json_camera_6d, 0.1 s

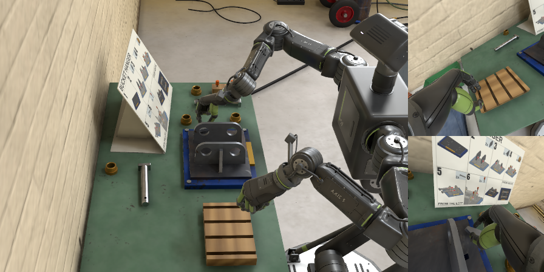R 1 -46 1938, -21 86 47, -77 -44 46, 4, tips 16 35 123, 16 64 124, 6 45 62, -10 43 56, -22 42 51. L 137 185 1465, -2 67 74, 100 -2 5, 22, tips 15 -28 124, 24 -65 125, 6 -65 125, -10 -40 66, -22 -39 59. Base. Camera 2072, 3 -79 -61
{"right": {"position": [0.001, -0.046, 1.938], "rotation": [-0.598, 0.264, -0.757, -0.772, -0.442, 0.457], "gripper": 0.004, "thumb": [0.016, 0.035, 0.123], "index": [0.016, 0.064, 0.124], "middle": [0.006, 0.045, 0.062], "ring": [-0.010, 0.043, 0.056], "little": [-0.022, 0.042, 0.051]}, "left": {"position": [0.137, 0.185, 1.465], "rotation": [-0.051, -0.745, 0.666, 0.998, -0.025, 0.049], "gripper": 0.022, "thumb": [0.015, -0.028, 0.124], "index": [0.024, -0.065, 0.125], "middle": [0.006, -0.065, 0.125], "ring": [-0.010, -0.040, 0.066], "little": [-0.022, -0.039, 0.059]}, "base": [0.000, 0.000, 0.000]}

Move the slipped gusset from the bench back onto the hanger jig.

{"right": {"position": [0.007, -0.053, 1.938], "rotation": [-0.579, 0.195, -0.792, -0.768, -0.456, 0.449], "gripper": 0.002, "thumb": [0.015, 0.033, 0.125], "index": [0.015, 0.064, 0.125], "middle": [0.006, 0.043, 0.074], "ring": [-0.010, 0.040, 0.066], "little": [-0.021, 0.039, 0.060]}, "left": {"position": [0.137, 0.186, 1.465], "rotation": [-0.051, -0.744, 0.666, 0.998, -0.025, 0.049], "gripper": 0.022, "thumb": [0.015, -0.028, 0.124], "index": [0.024, -0.066, 0.126], "middle": [0.006, -0.066, 0.125], "ring": [-0.010, -0.040, 0.066], "little": [-0.021, -0.039, 0.058]}, "base": [0.000, 0.000, 0.000]}
